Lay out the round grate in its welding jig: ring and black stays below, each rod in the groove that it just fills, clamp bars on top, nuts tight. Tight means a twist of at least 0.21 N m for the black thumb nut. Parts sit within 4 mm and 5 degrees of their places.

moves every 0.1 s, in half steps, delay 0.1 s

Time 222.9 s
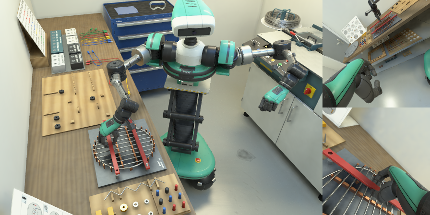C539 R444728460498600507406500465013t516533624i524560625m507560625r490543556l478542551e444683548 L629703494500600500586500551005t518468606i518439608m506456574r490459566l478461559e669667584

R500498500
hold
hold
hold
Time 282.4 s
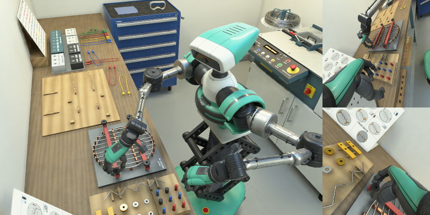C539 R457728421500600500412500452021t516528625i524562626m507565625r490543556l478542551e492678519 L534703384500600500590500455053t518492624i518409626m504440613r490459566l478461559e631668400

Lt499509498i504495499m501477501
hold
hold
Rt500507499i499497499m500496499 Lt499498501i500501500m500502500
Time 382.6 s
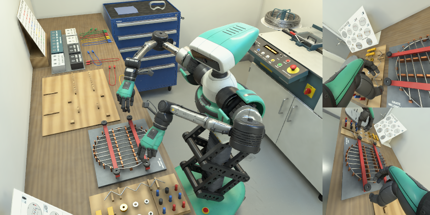C539 R462713512501600499464500407038t515520624i524573626m507574625r490540566l478539559e500670614 L490711430500600500565500576039t515480624i524427625m506426625r490459565l479461559e571649395

R517458559502536500500 L547460464500536500500e592564466
R515470551502530500500 L541472466500530498500
R509480539500522498500 L531480472500522498500
R506488526500514498500 L521486482500514500500
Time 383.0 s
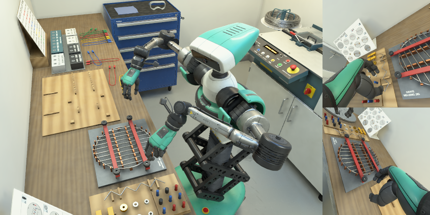C539 R466703525500600499440499420038t515520624i524573626m507574625r490540566l478539559e510673623 L500702422500600500583500555039t515480624i524427625m506426625r490460566l478461560e593663388

R504492517502508499500 L512492491500508500500
R502494511502504500500 L508494494500506500500
R501496504500502500500
L502500499
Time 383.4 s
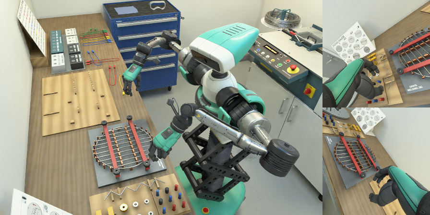C539 R467701528500600500435500424038t515520624i524573626m507574625r490540566l478539559e512674624 L503700420499600500587500550039t515480624i524427625m506426625r490460566l478461560e597666388

hold
hold
hold
hold
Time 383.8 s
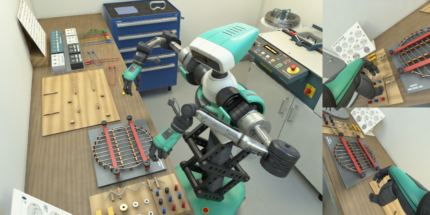C539 R467701528500600499435500424038t515520624i524573626m507574625r490540566l478539559e512674624 L503700420500600500587500550039t515480624i524427625m506426625r490460566l478461560e597666388

hold
hold
hold
hold
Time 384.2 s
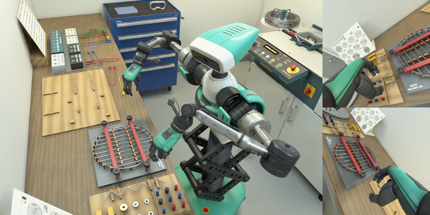C539 R467701528500600500435500424038t515520624i524573626m507574625r490540566l478539559e512674624 L503700420500600500587500550039t515480624i524427625m506426625r490460566l478461560e597666388

done
